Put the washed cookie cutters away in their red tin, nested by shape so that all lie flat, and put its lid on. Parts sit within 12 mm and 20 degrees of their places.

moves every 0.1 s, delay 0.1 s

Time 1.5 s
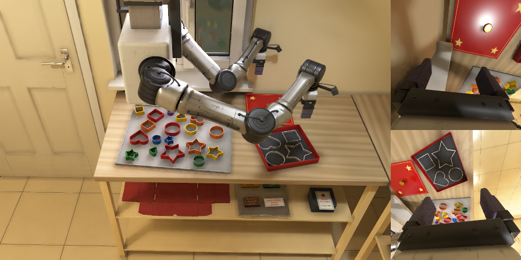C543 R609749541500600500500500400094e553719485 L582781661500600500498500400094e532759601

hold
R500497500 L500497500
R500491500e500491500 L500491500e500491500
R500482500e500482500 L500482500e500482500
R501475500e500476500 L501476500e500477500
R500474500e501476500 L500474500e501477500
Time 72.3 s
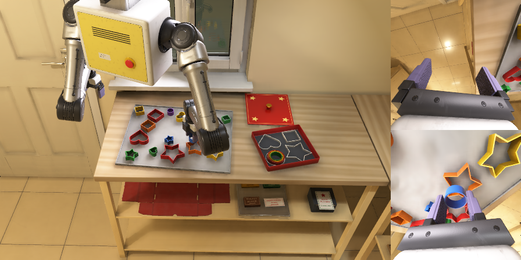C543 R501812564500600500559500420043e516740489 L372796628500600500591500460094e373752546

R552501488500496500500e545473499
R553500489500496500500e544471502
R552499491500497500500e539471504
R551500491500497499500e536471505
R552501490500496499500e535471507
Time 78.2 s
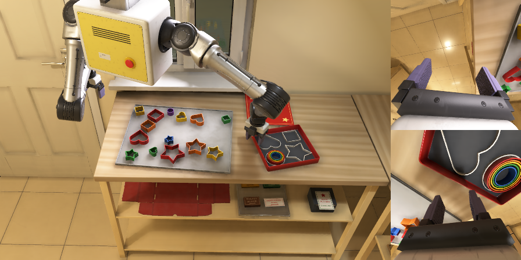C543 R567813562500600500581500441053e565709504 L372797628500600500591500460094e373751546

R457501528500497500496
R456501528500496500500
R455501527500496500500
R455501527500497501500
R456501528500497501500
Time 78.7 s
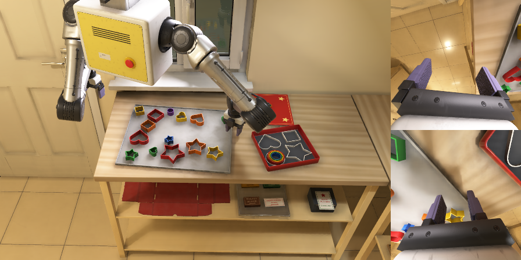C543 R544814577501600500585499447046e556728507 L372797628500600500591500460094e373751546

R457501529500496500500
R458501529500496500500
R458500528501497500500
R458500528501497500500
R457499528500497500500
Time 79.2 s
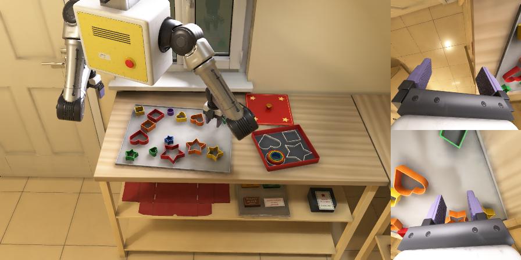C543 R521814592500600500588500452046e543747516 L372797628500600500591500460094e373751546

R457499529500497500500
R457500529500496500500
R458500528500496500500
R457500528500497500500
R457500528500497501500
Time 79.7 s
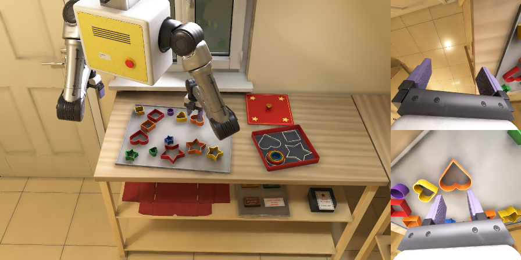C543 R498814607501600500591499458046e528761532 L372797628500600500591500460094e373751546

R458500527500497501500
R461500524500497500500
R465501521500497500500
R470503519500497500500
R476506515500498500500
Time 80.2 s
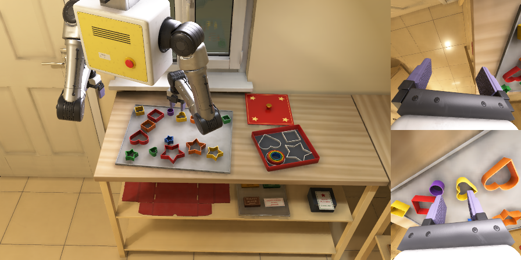C543 R477814621500600500593500463046e513769548 L372797628500600500591500460094e373751546

R481508512
R487508507500499500500
R493507504
R498506501
R499505500
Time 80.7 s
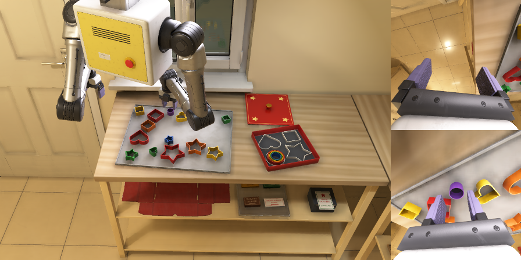C543 R468818627501600500594499465046e506770554 L372796628500600500591500460094e373751546

R500503500
R500502500
R501501500
hold
hold
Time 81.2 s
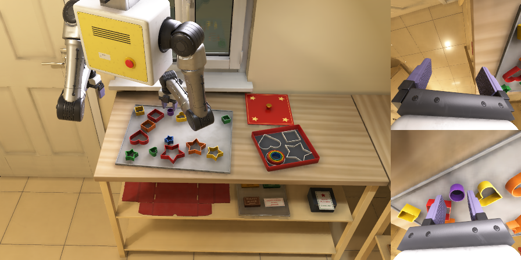C543 R468819627500600500594499465046e505770554 L372797628500600500591500460094e373751546

hold
R500502499
R501505498e504500500
R501508498
R501509499
R500508499
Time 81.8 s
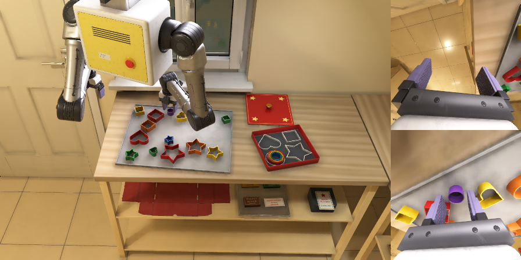C543 R468822626501600500594499465046e506770554 L372797628500600500591500460094e373752546

R500507499
R501505500
R501503500
R500502501
R500502500
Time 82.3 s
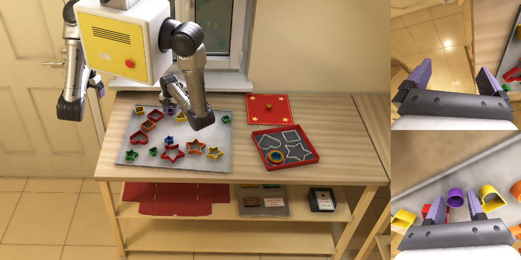C543 R468825626500600500594500465046e506771554 L372797628500600500591500460094e373752546

hold
hold
R500500500500500500497
hold
hold
R500500500500500500497
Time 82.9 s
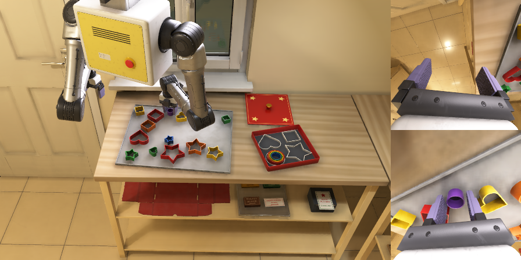C543 R468825626500600500594500465043e506771554 L372797628500600500591500460094e373752546

hold
R500500500500500500497
hold
R500500500500500500497
hold
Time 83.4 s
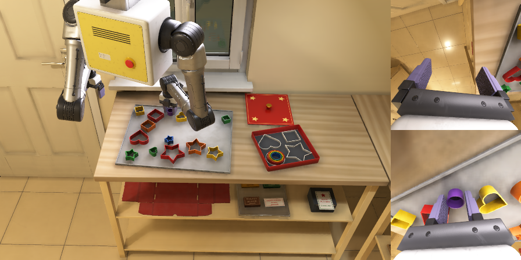C543 R468825626500600500594500465035e506771554 L372797628500600500591500460094e373752546

R500500500500500500497
hold
hold
R500500500500500500497
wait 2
R500495500
R500489500
R500481500
R502476498
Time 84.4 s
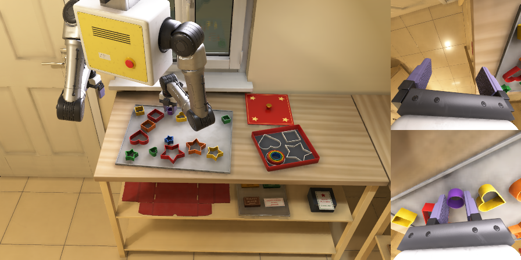C543 R468823626500600500594500465034e506770554 L372797628500600500591500460094e373752546

R512476492
R524480484
R535487477
R541493473
R543498472e537485469
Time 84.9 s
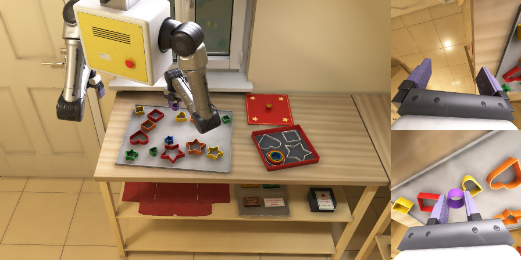C543 R477812620500600500594500465034e514769547 L372797628500600500591500460094e373752546

R543500473
R544501473500500500500
R544501472
R544501471
R544501472
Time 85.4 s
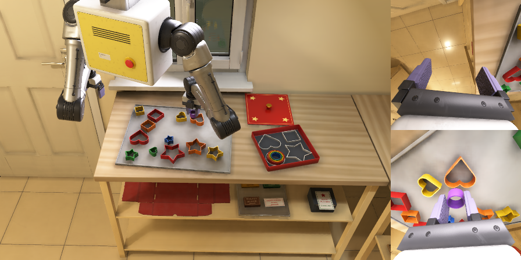C543 R501811605500600500594500465034e532759530 L372797628500600500591500460094e373752546

R543502472
R543502473
R543502473
R544501473
R544501472
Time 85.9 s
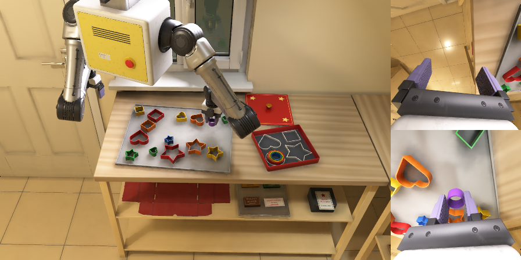C543 R524812590500600500594500465034e548742516 L372797628500600500591500460094e373752546

R544501471
R544500471
R544498472
R544498473
R543499473
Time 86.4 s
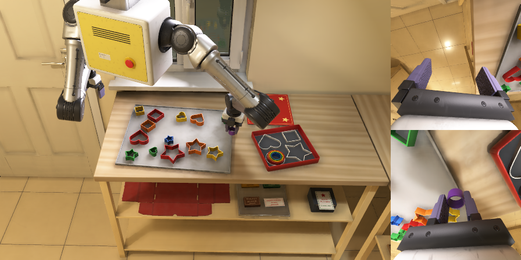C543 R547812575500600500594500465034e561721508 L372797628500600500591500460094e373752546

R543499472
R542499473
R542499473
R542499473
R540500475
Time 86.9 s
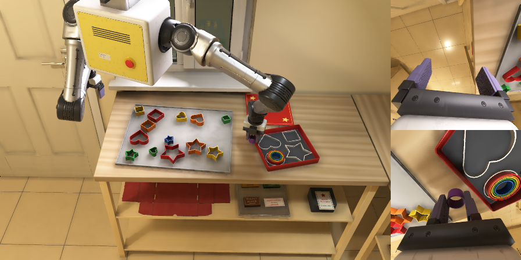C543 R570812561500600500594500465034e571701510 L372797628500600500591500460094e373752546

R537501477
R532503480
R529504482
R523506485
R517508487
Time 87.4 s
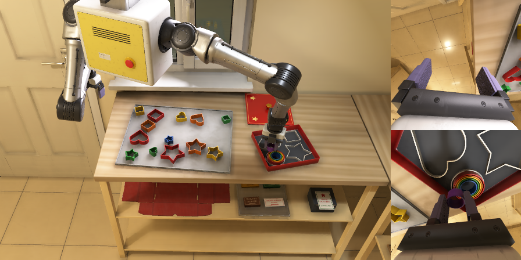C543 R589813549500600500594500465034e575694514 L372797628500600500591500460094e373752546

R510509491
R504508496
R501506499
R500504500
R500503499
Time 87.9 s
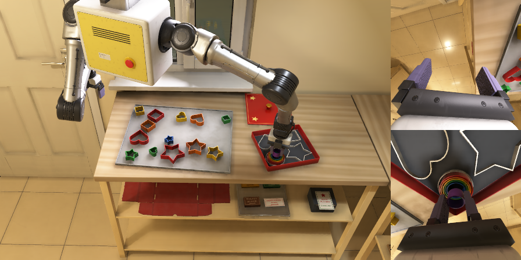C543 R594817545500600500594500465034e573698512 L372797628500600500591500460094e373751546

hold
hold
hold
R501501500
R501503501
R501504502
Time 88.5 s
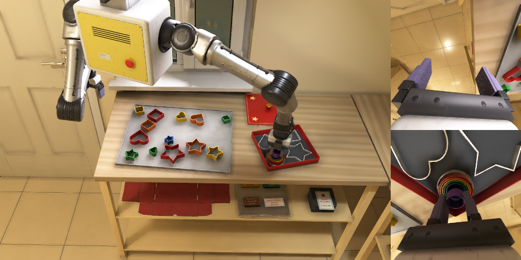C543 R594818545500600500594500465034e573700511 L372797628500600500591500460094e373751546

R500505501
R500505500
R500505500
R500505500
R500506500
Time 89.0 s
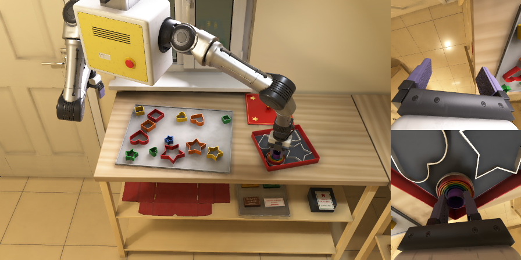C543 R594820545500600500594500465034e571703510 L372797628500600500591500460094e373751546

R500506500
R501505500
R500504499
R500503499
hold
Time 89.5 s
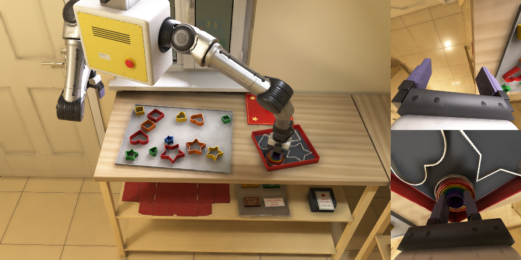C543 R594823545500600500594500465034e570707510 L372797628500600500591500460094e373752546

hold
hold
R500500500500500500510
hold
hold
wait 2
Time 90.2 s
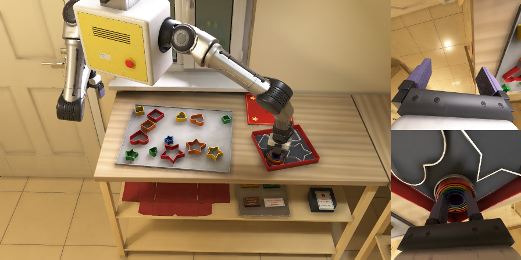C543 R594823545500600500594500465042e569707510 L372797628500600500591500460094e373752546

hold
R500498501
R500493501
R500487500
R498480500
R489479500
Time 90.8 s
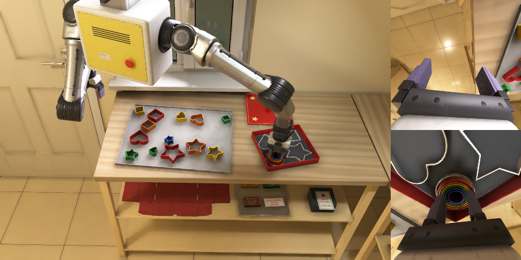C543 R594820545500600500594500465044e571704510 L372797628500600500591500460094e373752546

R474484502500499500500
R460492503500498500497
R452498504500498501500
R449500503
R447500503500499500497
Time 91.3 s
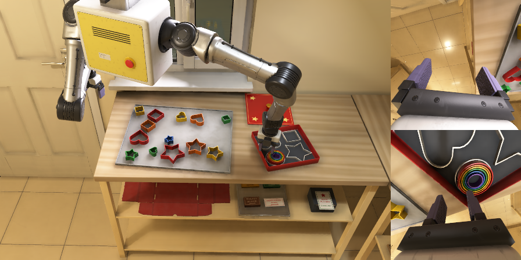C543 R579814546500600500595500467042e575693513 L372797628500600500591500460094e373752546

R447499504500498500500
R448499504500498500497
R449499504500498500500
R449499503500498500497
R449500503500498501500
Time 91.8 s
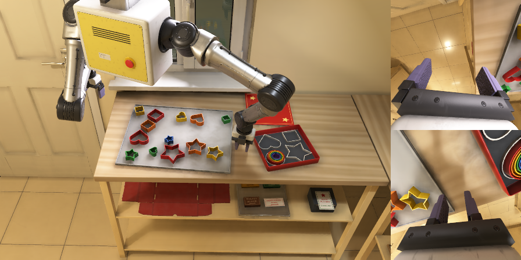C543 R551813548501600500595499470036e568701504 L372797628500600500591500460094e373751546

R450500503500498501497
R449501503500498500500
R449502502500498500497
R448502503
R449502505500498500497
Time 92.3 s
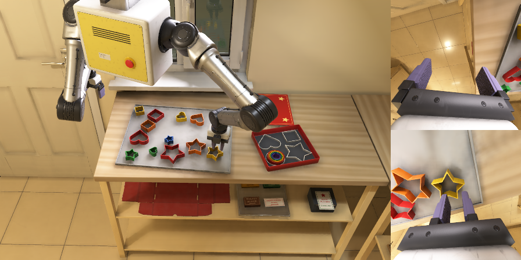C543 R524813550500600500596500474027e553715494 L372797628500600500591500460094e373751546

R449501505
R450500504501498500497
R450499502
R450500503500498500500
R451500504
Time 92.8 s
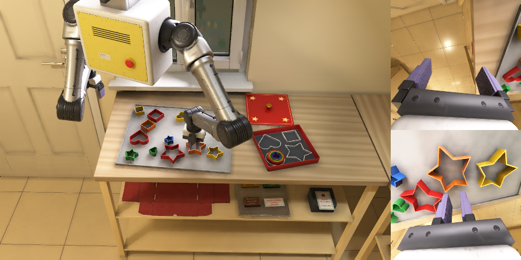C543 R497814552501600500597500477021e532730488 L372797628500600500591500460094e373751546

R454501505500498501500
R458503504
R463504503500499500500
R468505502500499500500
R475507501
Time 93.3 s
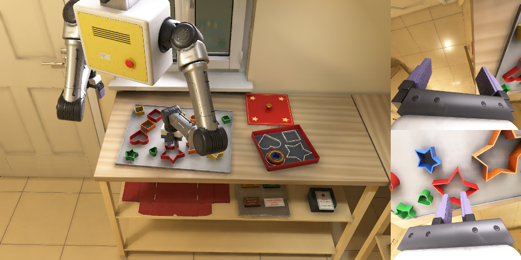C543 R473815554500600500598500479021e512740488 L372797628500600500591500460094e373751546

R483509501500499500500
R490509500
R496507500
R498504500
R499503500
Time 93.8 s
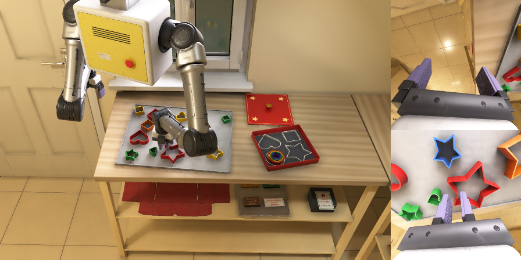C543 R465819555500600500598500481021e504743489 L372797628500600500591500460094e373751546

R500502500
hold
hold
R500502500
R500505499
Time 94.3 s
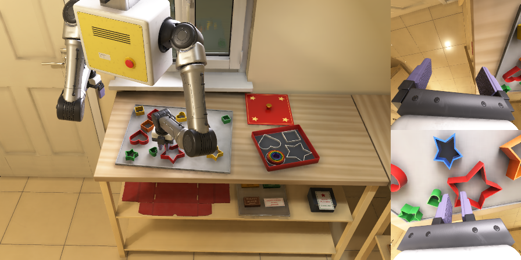C543 R465820555500600500598500481021e504744489 L372797628500600500591500460094e373752546

R500509498
R501510498
R501510499
R501508500
R500506499
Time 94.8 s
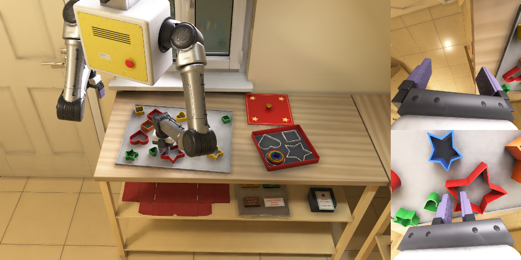C543 R465824554500600500598500481021e504744490 L372797628500600500591500460094e373752546

R500504499
hold
R500501500
R500500500500500500497
R500500500
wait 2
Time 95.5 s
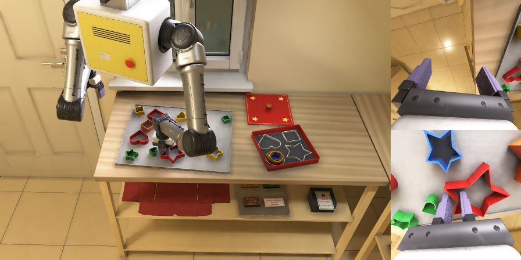C543 R465826554500600500598500481021e504745491 L372797628500600500591500460094e373752546

R500500500500500500497
hold
R500500500500500500497
hold
R500500500500500500497
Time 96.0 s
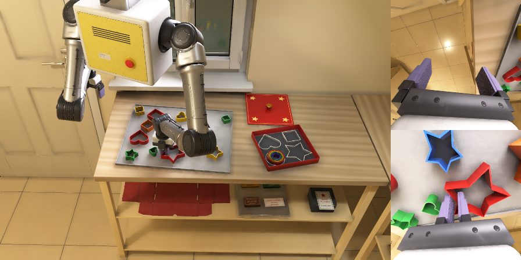C543 R465826554500600500598500481012e504745491 L372797628500600500591500460094e373752546

hold
hold
hold
R500495500500500500497
R500489500
R501481500
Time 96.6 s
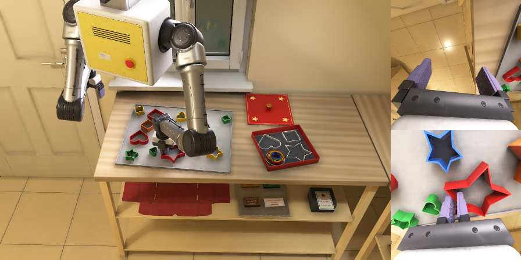C543 R465825554500600500598500481009e504745490 L372797628500600500591500460094e373752546

R503476500
R514476501
R527479502e527491497
R541487502500499500500
R550495502
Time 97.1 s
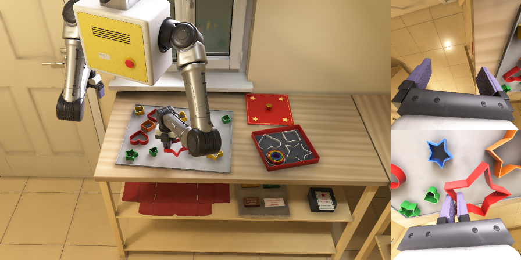C543 R471814554500600500598500481009e510740488 L372797628500600500591500460094e373752546

R553499502500499500500
R553500502
R552500501500499500500
R552499500
R552499499500499500500
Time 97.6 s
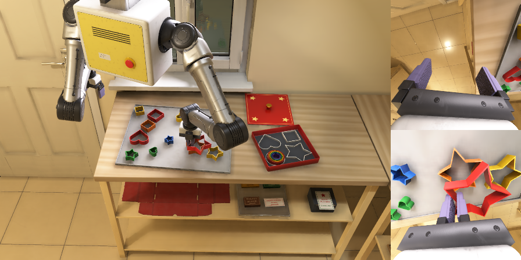C543 R498813555500600500598500483009e534731490 L372796628500600500591500460094e373752546

R552500499500498499500
R552500499
R552500500500499500500
R551500501500499500500
R551500502500499500500
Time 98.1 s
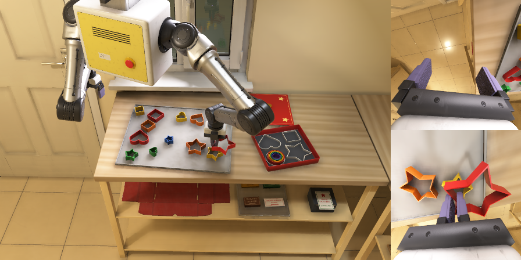C543 R526812554500600500599500485009e554717496 L372797628500600500591500460094e373752546

R551501501500499500500
R552501501
R552500501500499500500
R552499501500498500500
R551499501
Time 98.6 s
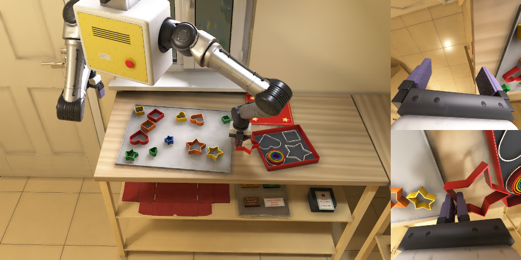C543 R553813555500600500599500486009e569703506 L372797628500600500591500460094e373752546

R551500501
R551500501500499500500
R550499502
R550499501500499499500
R549500501500499499500
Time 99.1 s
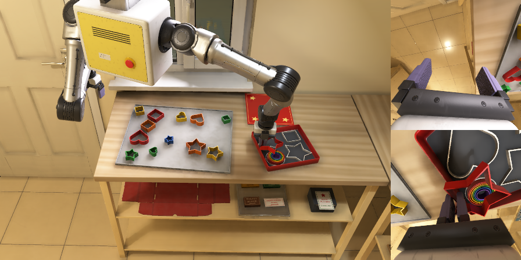C543 R581812556500600500599500489009e575696514 L372797628500600500591500460094e373752546

R546501500500499500500
R544502500500499500500
R540506500
R533511500499499499500
R523516501
